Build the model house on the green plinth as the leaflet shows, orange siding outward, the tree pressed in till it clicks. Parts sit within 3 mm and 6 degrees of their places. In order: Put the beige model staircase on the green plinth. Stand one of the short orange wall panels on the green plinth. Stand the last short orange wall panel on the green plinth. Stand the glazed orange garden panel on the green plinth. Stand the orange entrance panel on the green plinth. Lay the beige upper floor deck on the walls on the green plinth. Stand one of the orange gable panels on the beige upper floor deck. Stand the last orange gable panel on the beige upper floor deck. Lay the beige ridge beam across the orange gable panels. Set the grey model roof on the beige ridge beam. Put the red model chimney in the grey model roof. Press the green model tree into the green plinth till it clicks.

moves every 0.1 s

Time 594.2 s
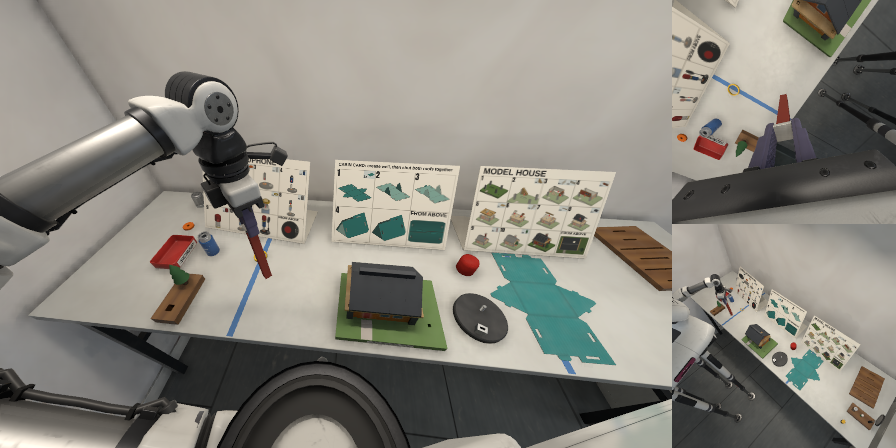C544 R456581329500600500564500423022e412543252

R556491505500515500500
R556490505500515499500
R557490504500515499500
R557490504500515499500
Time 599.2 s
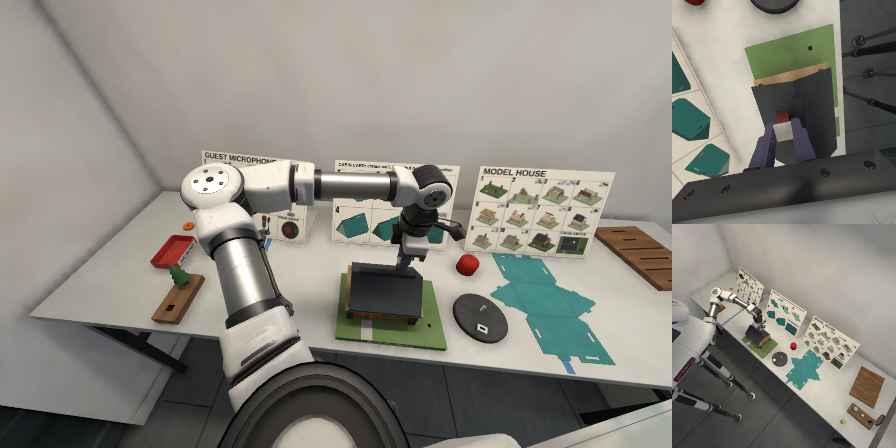C544 R541618335499600500491500400022e452556322

hold
hold
R500503500499500500514
R500503500499500500512
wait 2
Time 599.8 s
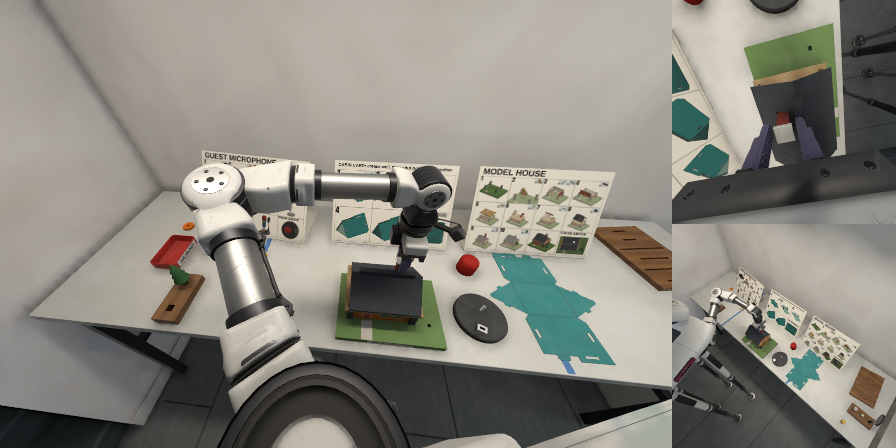C544 R541619335499600499491499400034e452556322

hold
hold
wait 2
R500488500
R497478500500500500505
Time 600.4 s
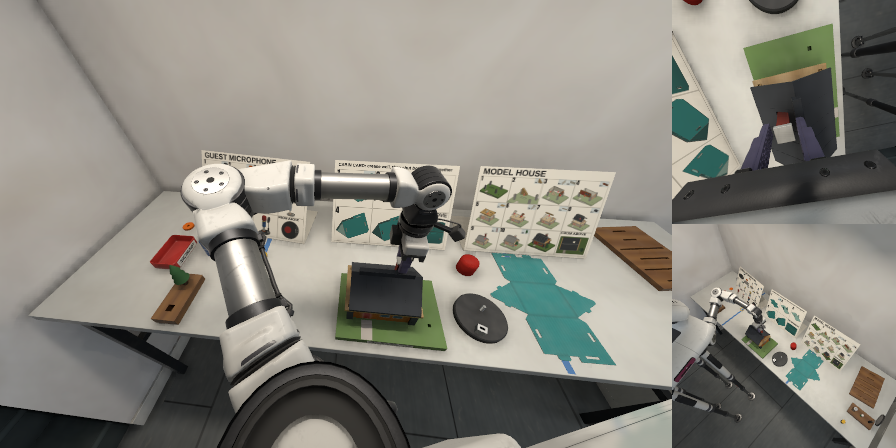C544 R541619335499600499491499400034e452556322

R482477501
R464485502
R450494503
R445500503500500500503
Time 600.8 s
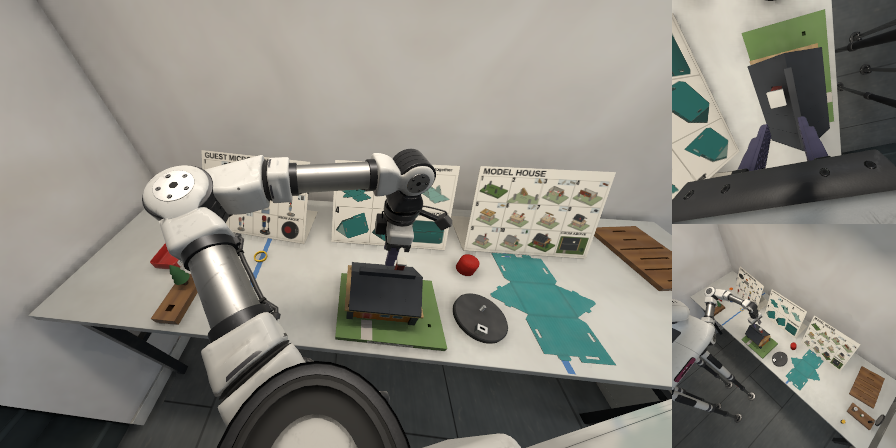C544 R529611335500600499491499400039e441554314

R443503503
R442503503
R442503503e462513458
R443503502500500500505e466514457
